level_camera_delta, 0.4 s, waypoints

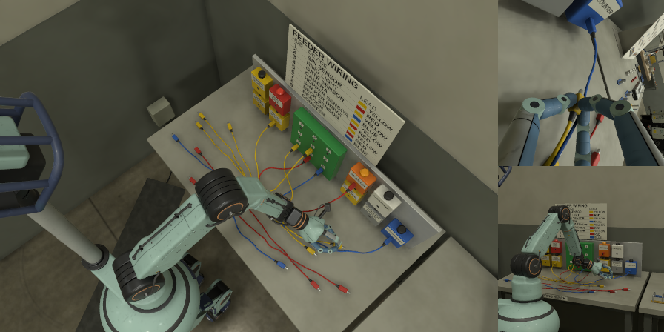R 235 1282 259, 78 50 -38, -16 -43 -89, 5, tips 0 -15 145, 4 2 141, -9 9 144. Base. Camera 1343, -5 92 40, 100 5 0

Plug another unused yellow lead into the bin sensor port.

R497484498500499500495t500513493i493496496m513488491 B500500500
